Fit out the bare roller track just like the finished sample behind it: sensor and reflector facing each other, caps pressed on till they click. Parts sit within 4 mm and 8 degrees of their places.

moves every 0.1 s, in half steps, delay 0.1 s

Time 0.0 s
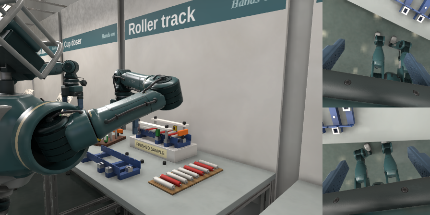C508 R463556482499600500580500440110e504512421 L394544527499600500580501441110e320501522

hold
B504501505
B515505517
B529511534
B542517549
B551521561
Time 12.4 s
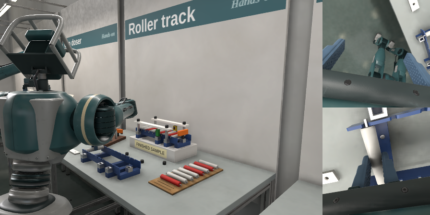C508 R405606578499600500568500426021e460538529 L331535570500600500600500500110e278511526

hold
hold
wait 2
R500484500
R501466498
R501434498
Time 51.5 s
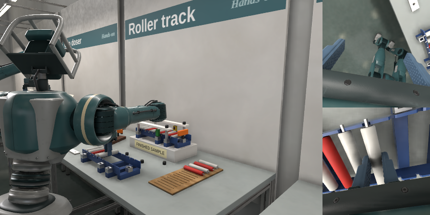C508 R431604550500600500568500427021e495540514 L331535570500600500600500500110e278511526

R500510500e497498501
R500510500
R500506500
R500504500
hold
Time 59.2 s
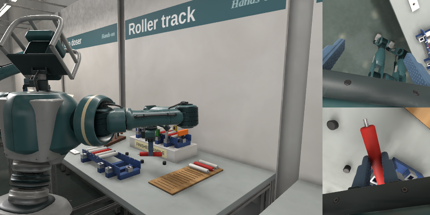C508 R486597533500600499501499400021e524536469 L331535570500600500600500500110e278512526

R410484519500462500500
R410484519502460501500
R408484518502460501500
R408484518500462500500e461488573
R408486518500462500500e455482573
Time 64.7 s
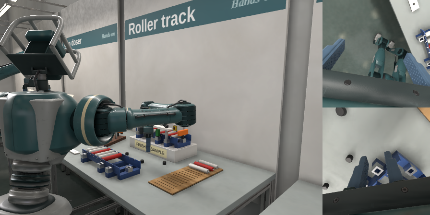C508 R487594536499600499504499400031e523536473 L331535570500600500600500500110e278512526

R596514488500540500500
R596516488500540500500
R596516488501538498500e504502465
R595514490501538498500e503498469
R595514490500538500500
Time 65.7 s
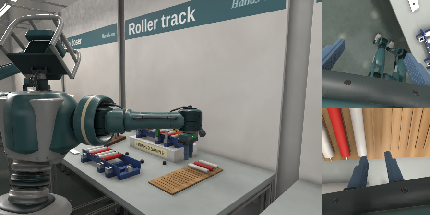C508 R539602529499600500435499424031e526539456 L331535570500600500600500500110e278512526

R558524493500524500500
R527526497
R506520500499502497500
R502508501
hold
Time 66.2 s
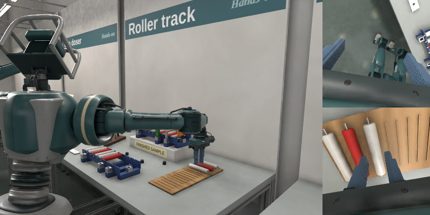C508 R548607528500600499427499432031e526540458 L331535570500600500600500500110e278512526

hold
R500514500502502501500
R500530500
R500538500
R497534501
R498520499
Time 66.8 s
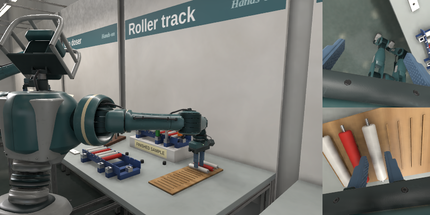C508 R548613528499600500426499432031e526542459 L331535570500600500600500500110e278512526

hold
R502500501
R500500500500500500469
hold
hold
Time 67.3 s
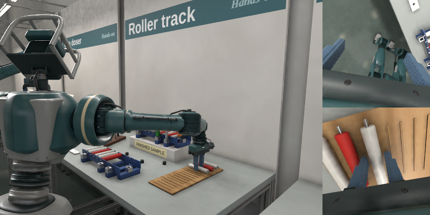C508 R547614528499600500426500432026e526542459 L331535570500600500600500500110e278512526

hold
hold
hold
R496484499500498500500
R487468500500494500500
R461456503500484500500
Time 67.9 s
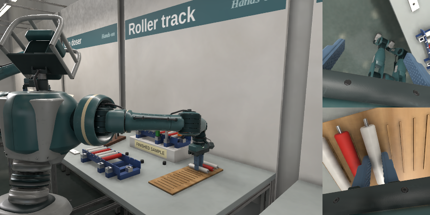C508 R547614528499600500427499432021e526542458 L331535570500600500600500500110e278512526

R434454506500472500500e503482486
R417464506500464500500
R409476505500460500500
R409484505500460500500
R408484507499460502500
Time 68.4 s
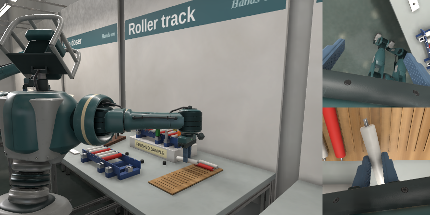C508 R528604530500600500449500414021e526539455 L331535570500600500600500500110e278511526

R408484507497460501500
R408484507500460500500
R409484505500460500500
R409484505499462502500e497490531 Le500502500
R408484507499460502500
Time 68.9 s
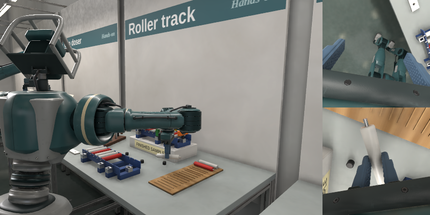C508 R504599531500600500483500401021e525538461 L331535570500600500600500500110e278511526

R408482507500460500500
R409484505500460500500
R409484505500460500500
R409484505499462502500
R409484505499462502500e480486561
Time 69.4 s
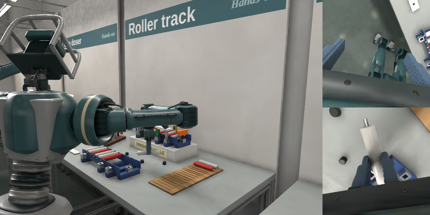C508 R480595533500600500519500402021e523536474 L331535570500600500600500500110e278512526

R411484506500460500500
R409484505500460500500
R408486507499462502500
R409492505499462502500
R415514506500462500500
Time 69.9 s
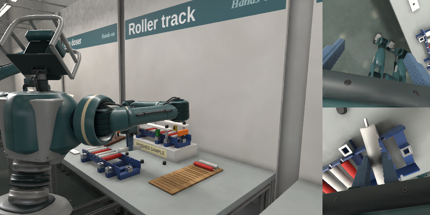C508 R459591535500600499549500413021e517534488 L331535570500600500600500500110e278512526

R424534505500466500500
R452544504500478500500
R478540501
R496522501
R500508500
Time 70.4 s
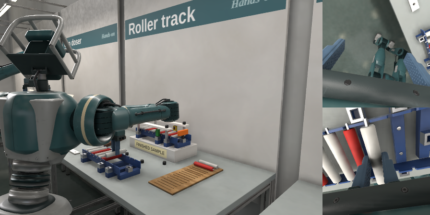C508 R443599536500600499568499427021e509537501 L331535570500600500600500500110e278512526

hold
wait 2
R500502500
R500506500
R500510500
R499512502
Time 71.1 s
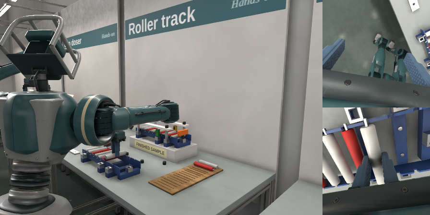C508 R443601536500600499568500426021e509538501 L331535570500600500600500500110e278512526

R499512502
R500510500
R500510500
R500510500
R500510500
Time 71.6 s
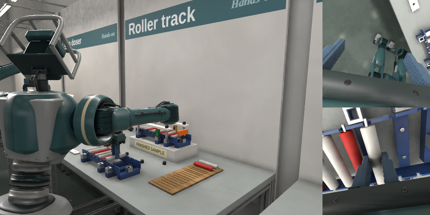C508 R443603536500600499568500426021e509540501 L331535570500600500600500500110e278512526

R500510500e503498499
R500510500
R500508500
hold
R500504500
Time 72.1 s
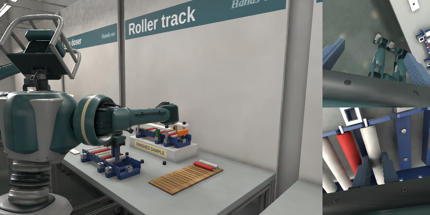C508 R443606536500600499568500426021e508540501 L331535570500600500600500500110e278512526

hold
hold
R500500500
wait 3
R500500500500500500510
R500500500500500500507
hold
hold
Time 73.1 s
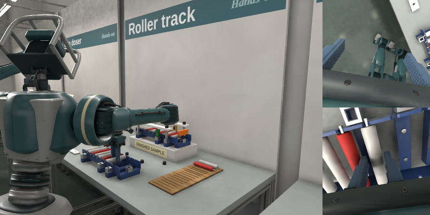C508 R443606536500600499568500426028e508540501 L331535570500600500600500500110e278512526

hold
hold
hold
hold
hold
R500484500
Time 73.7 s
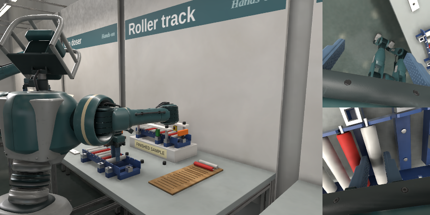C508 R443606536500600499568500426028e508540501 L331535570500600500600500500110e278512526

R500462500
R502432501
R509414499500502500500
R539426499500516500500
R573456499500530500503
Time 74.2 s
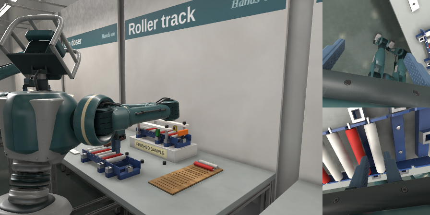C508 R445591536500600500567500425028e511533498 L331535570500600500600500500110e278512526

R592488499500536500500
R597506501500538500500
R597514501498540499500e535506432
R598516499498540499500e531506432
R596516498500538500500e526508435
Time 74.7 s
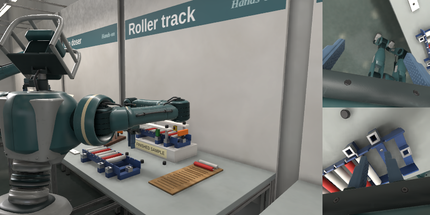C508 R466589536499600499541500409031e519534483 L331535570500600500600500500110e278512526

R596516498500538500500e518506443
R596514500501540498500
R596514500501540498500
R596516500500540500500
R597516501500538500500
